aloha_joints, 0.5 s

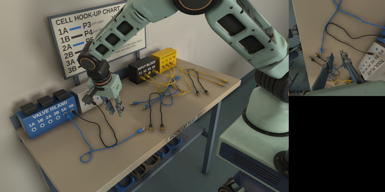R joints -62 44 -36 96 7 49 93, 489 233 106, 14 -29 -95, 90 44 0, 28. Torso joints 412. Base. Camera -90 613 620, 61 -56 -55, -69 -72 -4
[-1.085, 0.760, -0.621, 1.674, 0.114, 0.862, 1.631, 0.20, 0.412, 0.000, 0.000, 0.000]

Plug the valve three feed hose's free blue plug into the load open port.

[-1.163, 0.746, -0.713, 1.844, 0.217, 0.898, 1.957, 0.20, 0.412, 0.000, 0.000, 0.000]
